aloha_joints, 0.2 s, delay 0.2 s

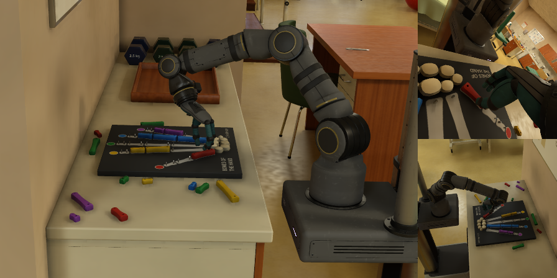R joints 54 38 36 81 0 101 -146, 386 -144 52, -3 5 -100, -62 78 6, 25, tips 13 20 104, 18 58 106, 3 58 105. Torso joints 512. Base. Camera 466 1422 658, -6 -93 -35, -100 5 4
[0.944, 0.667, 0.625, 1.419, 0.004, 1.769, -2.553, 0.31, 0.013, 0.020, 0.104, 0.018, 0.058, 0.106, 0.003, 0.058, 0.105, 0.512, 0.000, 0.000, 0.000]

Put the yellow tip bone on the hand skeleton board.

[0.907, 0.685, 0.628, 1.373, 0.037, 1.770, -2.482, 0.37, 0.013, 0.018, 0.104, 0.018, 0.061, 0.106, 0.003, 0.060, 0.105, 0.512, 0.000, 0.000, 0.000]
